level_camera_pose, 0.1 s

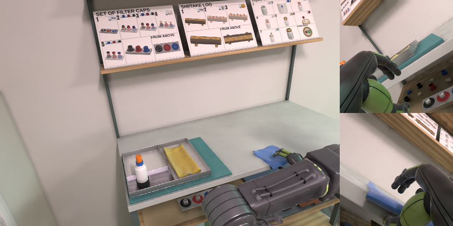R 469 689 860, -35 50 79, -20 -87 46, 49, tips 15 15 124, 24 79 125, 7 79 125, -10 40 66, -21 39 60. L 153 698 640, -28 71 65, 28 70 -66, 52, tips 15 -13 124, 23 -80 125, 6 -81 125, -10 -40 66, -21 -39 60. Base. Camera 699, -4 41 91, 100 9 0
R617672465465550579480413546049t500500500i500500500m500500500r500500500l500500500 L538674410472571565528570434052t500500500i500500500m500500500r500500500l500500500 B500500500

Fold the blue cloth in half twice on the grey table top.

R617671466465550579480413546049r500500499 Li500499500l499501500
